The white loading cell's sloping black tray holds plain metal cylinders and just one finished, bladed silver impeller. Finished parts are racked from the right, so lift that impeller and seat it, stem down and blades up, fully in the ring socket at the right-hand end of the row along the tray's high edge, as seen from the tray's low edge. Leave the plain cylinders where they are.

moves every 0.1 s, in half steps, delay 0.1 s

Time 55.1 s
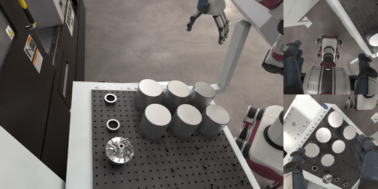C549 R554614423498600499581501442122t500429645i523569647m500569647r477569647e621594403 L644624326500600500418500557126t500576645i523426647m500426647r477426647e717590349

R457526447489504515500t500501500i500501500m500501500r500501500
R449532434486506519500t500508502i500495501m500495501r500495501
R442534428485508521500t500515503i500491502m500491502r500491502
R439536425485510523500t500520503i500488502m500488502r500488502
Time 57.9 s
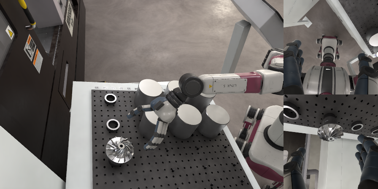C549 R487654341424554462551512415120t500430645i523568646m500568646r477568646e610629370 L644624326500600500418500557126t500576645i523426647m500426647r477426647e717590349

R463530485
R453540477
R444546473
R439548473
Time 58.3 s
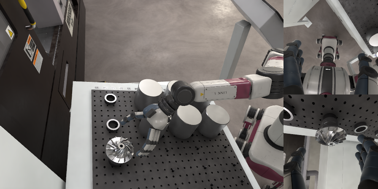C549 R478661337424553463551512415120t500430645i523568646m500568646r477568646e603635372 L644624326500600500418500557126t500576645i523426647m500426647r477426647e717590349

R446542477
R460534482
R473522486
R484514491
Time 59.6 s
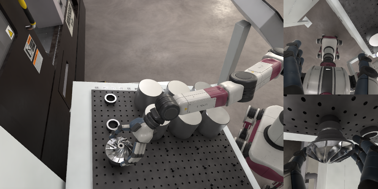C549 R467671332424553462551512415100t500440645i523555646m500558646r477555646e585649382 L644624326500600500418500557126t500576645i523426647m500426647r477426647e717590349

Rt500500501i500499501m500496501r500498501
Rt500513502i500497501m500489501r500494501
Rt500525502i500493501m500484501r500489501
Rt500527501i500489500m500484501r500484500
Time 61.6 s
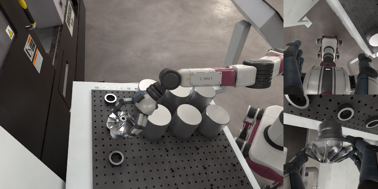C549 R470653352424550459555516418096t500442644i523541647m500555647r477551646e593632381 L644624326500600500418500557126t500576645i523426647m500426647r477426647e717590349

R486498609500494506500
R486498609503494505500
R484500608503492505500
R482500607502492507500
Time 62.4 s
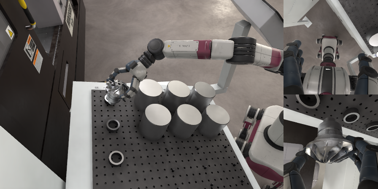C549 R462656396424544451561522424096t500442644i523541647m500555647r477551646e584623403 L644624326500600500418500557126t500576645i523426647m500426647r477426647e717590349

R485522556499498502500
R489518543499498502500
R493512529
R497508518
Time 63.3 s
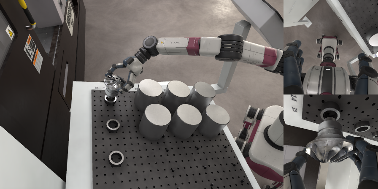C549 R457662409425543451562523425096t500442644i523542647m500556647r477551646e577627413 L644624326500600500418500557126t500576645i523426647m500426647r477426647e717590349

hold
hold
R504494499
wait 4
R502500501
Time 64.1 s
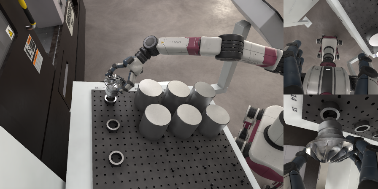C549 R458662409425543451562523425096t500442644i523542647m500556647r477551646e577627413 L644624326500600500418500557126t500576645i523426647m500426647r477426647e717590349

R499504502
R499506502
R499506502
R499506502
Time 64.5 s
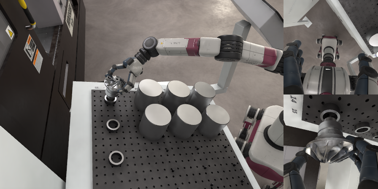C549 R457663409425543451562523425096t500442644i523542647m500556647r477551646e576628413 L644624326500600500418500557126t500576645i523426647m500426647r477426647e717590349

R499506502
R498506499
R500506500
R502506501
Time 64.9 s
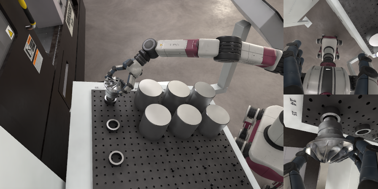C549 R456666409425543451562523425096t500442644i523542647m500556647r477551646e576629414 L644624326500600500418500557126t500576645i523426647m500426647r477426647e717590349

R503506503
R502504501502500499500
R498502499504500495500
R495500496505500491500
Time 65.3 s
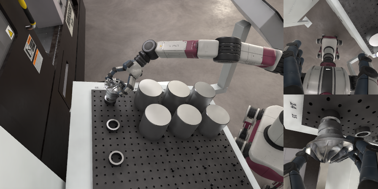C549 R456668409425545451562523425096t500442644i523542647m500556647r477551646e575630413 L644624326500600500418500557126t500576645i523426647m500426647r477426647e717590349

R493500496505502491500
R493500496505502491500
R493500496505500491500
R492500498505500491500
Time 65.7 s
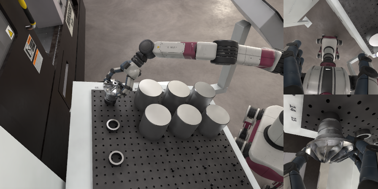C549 R455669409428552453564521426096t500442644i523542647m500556647r477551646e573633414 L644624326500600500418500557126t500576645i523426647m500426647r477426647e717590349

R492502498504502493500
R495502496502502494500
R499502498501500496500
R500500500
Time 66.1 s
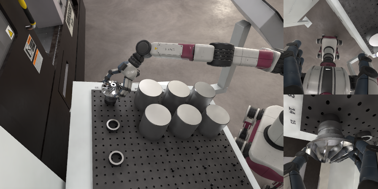C549 R453670408431557455564519426096t500442644i523542647m500556647r477551646e571637416 L644624326500600500418500557126t500576645i523426647m500426647r477426647e717590349

R500500500
R500500500500500500500
hold
hold
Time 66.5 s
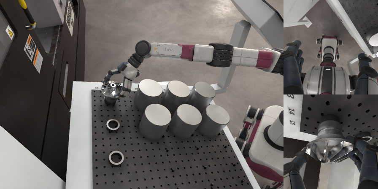C549 R453671408431557455564519426096t500442644i523542647m500556647r477551646e570638417 L644624326500600500418500557126t500576645i523426647m500426647r477426647e717590349

R502496501
hold
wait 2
R502496501
hold
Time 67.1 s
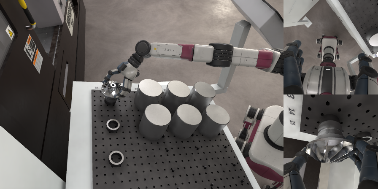C549 R453671408431557455564519426096t500442644i523542647m500556647r477551646e570638417 L644624326500600500418500557126t500576645i523426647m500426647r477426647e717590349

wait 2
R500498500t500524501i500493500m500482500r500482499
Rt500511501i500497500m500491500r500492500
R502498501t500499500i500501500m500501500r500501500
Rt500498500i500502500m500501500r500501500
Rt500497500i500503500m500502500r500502500
Rt500497500i500504500m500503500r500503500
Rt500492500i500515500m500509500r500509500
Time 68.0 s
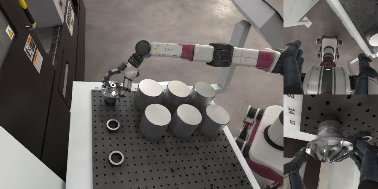C549 R453670408431557455564519426102t500439644i523545647m500559646r477554646e570638417 L644624326500600500418500557126t500576645i523426647m500426647r477426647e717590349

Rt500485499i500521500m500515500r500517500
Rt500488501i500525500m500512500r500517500
Rt500494501
hold
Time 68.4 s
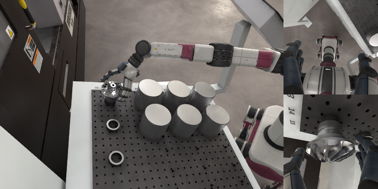C549 R453670408431557455564519426126t500426644i523569647m500573646r477572646e570638417 L644624326500600500418500557126t500576645i523426647m500426647r477426647e717590349

Rt500499500r500501500
hold
R501498502
R507492504
R516480509
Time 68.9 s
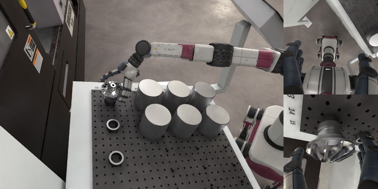C549 R453670408431557455564519426126t500425645i523574647m500574646r477574646e571638417 L644624326500600500418500557126t500576645i523426647m500426647r477426647e717590349

R527466514
R537452522
R547442525
R548438527
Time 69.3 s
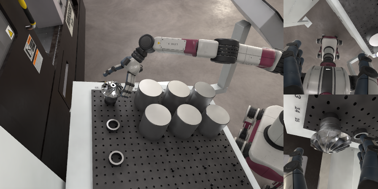C549 R458664411431557455564519426126t500424645i523574647m500574646r477574646e575630415 L644624326500600500418500557126t500576645i523426647m500426647r477426647e717590349

R546442527501500498500
R537454522
R523470513
R511486505
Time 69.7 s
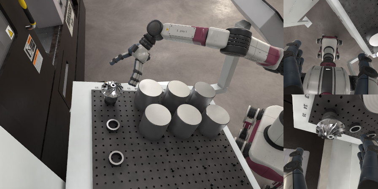C549 R468652416431557455564519426126t500424645i523574647m500574646r477574646e581620413 L644624326500600500418500557126t500576645i523426647m500426647r477426647e717590349

R504494501
hold
hold
hold
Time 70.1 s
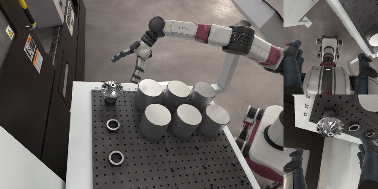C549 R469650417432557455565519426126t500424645i523574647m500574646r477574646e583618413 L644624326500600500418500557126t500576645i523426647m500426647r477426647e717590349

hold
hold
R498502501
hold
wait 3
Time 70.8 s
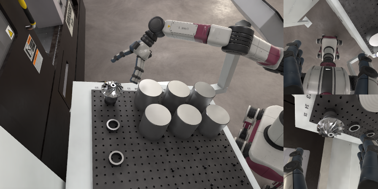C549 R469650417432558455565519426126t500424645i523574647m500574646r477574646e582619413 L644624326500600500418500557126t500576645i523426647m500426647r477426647e717590349

hold
hold
hold
hold
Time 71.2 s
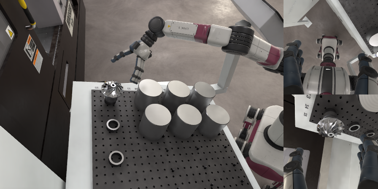C549 R469650417432558455565519426126t500424645i523574647m500574646r477574646e582619413 L644624326500600500418500557126t500576645i523426647m500426647r477426647e717590349

hold
hold
hold
hold
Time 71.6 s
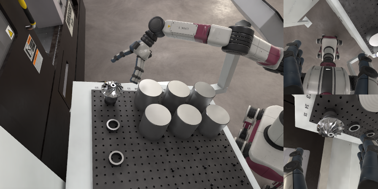C549 R469650417432558455565519426126t500424645i523574647m500574646r477574646e582619413 L644624326500600500418500557126t500576645i523426647m500426647r477426647e717590349

done
